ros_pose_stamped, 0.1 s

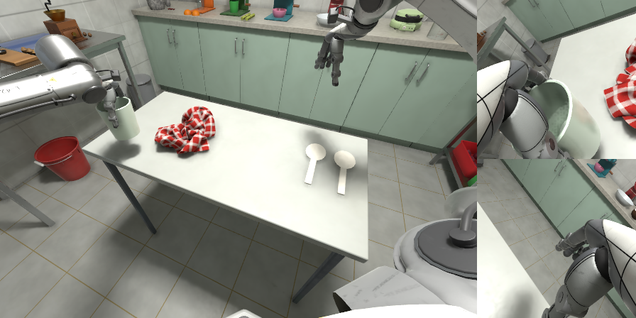R 609 -499 271, 0 0 -100, 94 -34 0, 104, tips 9 -10 133, 25 112 135, 7 113 135, -11 113 131. L 802 117 156, 0 0 -100, -99 15 0, 96, tips 10 4 133, 26 -114 134, 8 -102 136, -10 -101 132. Head -21 45. Camera 132 -31 524, 65 -26 -71, -36 -93 0
right_pose: {position: {x: 0.6090, y: -0.4992, z: 0.2707}, orientation: {x: -0.819, y: -0.573, z: 0.001, w: 0.000}}
right_gripper: {position: 0.1037}
right_thumb: {thumb_x: 0.0088, thumb_y: -0.0100, thumb_z: 0.1331}
right_index: {index_x: 0.0249, index_y: 0.1122, index_z: 0.1349}
right_middle: {middle_x: 0.0065, middle_y: 0.1127, middle_z: 0.1353}
right_ring: {ring_x: -0.0114, ring_y: 0.1131, ring_z: 0.1313}
left_pose: {position: {x: 0.8018, y: 0.1172, z: 0.1558}, orientation: {x: 0.651, y: -0.759, z: 0.000, w: 0.001}}
left_gripper: {position: 0.0960}
left_thumb: {thumb_x: 0.0097, thumb_y: 0.0042, thumb_z: 0.1328}
left_index: {index_x: 0.0261, index_y: -0.1136, index_z: 0.1341}
left_middle: {middle_x: 0.0078, middle_y: -0.1023, middle_z: 0.1363}
left_ring: {ring_x: -0.0105, ring_y: -0.1009, ring_z: 0.1317}
head: {pan: -0.372, tilt: 0.787}

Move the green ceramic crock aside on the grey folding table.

right_pose: {position: {x: 0.6088, y: -0.4992, z: 0.2707}, orientation: {x: -0.819, y: -0.573, z: 0.001, w: 0.001}}
left_pose: {position: {x: 0.8393, y: 0.1538, z: 0.1478}, orientation: {x: 0.655, y: -0.756, z: 0.000, w: -0.003}}
left_gripper: {position: 0.0808}
left_thumb: {thumb_x: 0.0017, thumb_y: -0.0136, thumb_z: 0.1338}
left_index: {index_x: 0.0237, index_y: -0.0925, index_z: 0.1388}
left_middle: {middle_x: 0.0078, middle_y: -0.0857, middle_z: 0.1349}
left_ring: {ring_x: -0.0106, ring_y: -0.0991, ring_z: 0.1319}
